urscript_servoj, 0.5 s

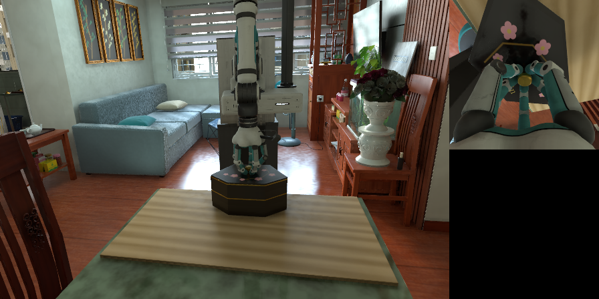R joints 2 26 133 1 21 83, 431 -14 141, 0 0 -100, 7 -100 0, 20, tips 0 -18 145, 16 -6 146, 11 15 146, -11 15 146, -15 -5 146. Torso joints 719. Base. Camera 1360 -49 514, -95 -5 -31, -3 100 -5
servoj([0.0419, 0.4499, 2.3249, 0.0099, 0.3648, 1.4497])
rq_move(223)
set_thumb([0.000, -0.018, 0.145])
set_index([0.016, -0.006, 0.146])
set_middle([0.011, 0.015, 0.146])
set_ring([-0.011, 0.015, 0.146])
set_little([-0.015, -0.005, 0.146])
set_torso([0.719])
set_base([0.000, 0.000, 0.0000])

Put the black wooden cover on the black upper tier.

servoj([0.0422, 0.4490, 2.3242, 0.0110, 0.3670, 1.4484])
rq_move(164)
set_thumb([0.000, -0.037, 0.147])
set_index([0.035, -0.012, 0.147])
set_middle([0.023, 0.031, 0.147])
set_ring([-0.022, 0.030, 0.147])
set_little([-0.036, -0.012, 0.147])
